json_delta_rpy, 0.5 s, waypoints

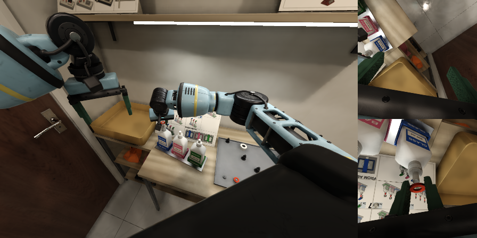R 586 -130 205, 37 -8 -93, 22 98 0, 24. L 467 61 405, 0 0 -100, 0 100 0, 110. Base. Camera 110 -32 639, 71 -29 -65, -37 -93 0

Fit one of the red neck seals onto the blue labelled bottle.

{"right": {"position": {"x": 2.5, "y": -0.3, "z": -3.1}, "rotation": {"roll": -1.2, "pitch": -6.5, "yaw": 0.1}, "grip": 0.17}, "left": {"position": {"x": 0.0, "y": -0.3, "z": 0.0}}, "base": {"forward": -0.1, "left": -0.1, "turn_left": 0.0}}
